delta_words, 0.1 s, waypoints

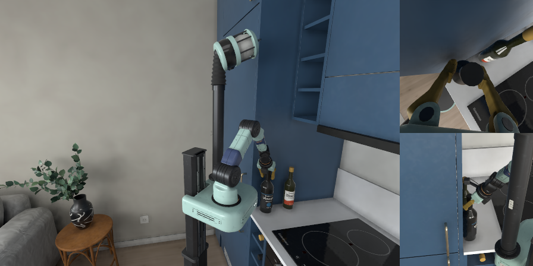R 384 486 1003, 31 82 48, 84 0 -54, 40. Camera 1611, 0 23 97, 100 1 0

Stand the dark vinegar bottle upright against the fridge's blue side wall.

R left 6 up 1 near 10 tipaway 0
